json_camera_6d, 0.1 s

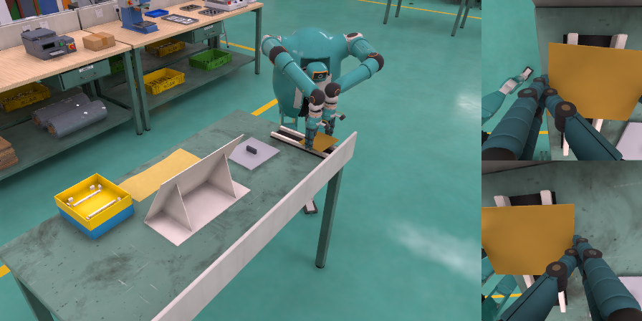R 340 -87 1842, 2 81 58, -68 44 -59, 0, tips 0 24 142, 12 25 158, -12 25 158. L 422 -130 1916, -1 83 56, -67 41 -62, 0, tips 0 -26 141, 12 -28 158, -12 -29 158. Base. Camera 1052, 0 -82 -57
{"right": {"position": [0.340, -0.087, 1.842], "rotation": [0.737, 0.383, -0.557, -0.676, 0.437, -0.594], "gripper": 0.000, "thumb": [0.000, 0.024, 0.142], "index": [0.012, 0.025, 0.158], "middle": [-0.012, 0.025, 0.158]}, "left": {"position": [0.422, -0.130, 1.916], "rotation": [0.744, 0.378, -0.551, -0.668, 0.408, -0.622], "gripper": 0.000, "thumb": [0.000, -0.026, 0.141], "index": [0.012, -0.028, 0.158], "middle": [-0.012, -0.029, 0.158]}, "base": [0.000, 0.000, 0.000]}

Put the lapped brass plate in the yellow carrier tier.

{"right": {"position": [0.352, -0.124, 1.827], "rotation": [0.743, 0.379, -0.551, -0.668, 0.463, -0.582], "gripper": 0.000, "thumb": [0.000, 0.035, 0.134], "index": [0.012, -0.026, 0.139], "middle": [-0.012, -0.020, 0.143]}, "left": {"position": [0.413, -0.164, 1.885], "rotation": [0.741, 0.381, -0.552, -0.671, 0.381, -0.636], "gripper": 0.000, "thumb": [0.000, -0.038, 0.132], "index": [0.012, 0.018, 0.144], "middle": [-0.012, -0.003, 0.153]}, "base": [0.000, 0.000, 0.000]}
